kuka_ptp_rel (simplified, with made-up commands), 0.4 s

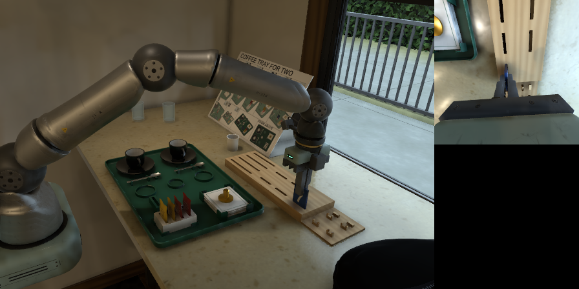R joints 20 49 -9 60 7 72 59, 641 -278 73, 0 0 -100, 100 3 0, 4. Torso joints 521. Base. Camera 39 -835 566, 48 77 -43, 86 -51 3

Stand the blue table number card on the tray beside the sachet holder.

PTP_REL {A1 0.03, A2 -1.29, A3 -0.19, A4 -1.57, A5 -0.11, A6 2.84, A7 0.06}
GRIP(0.0)
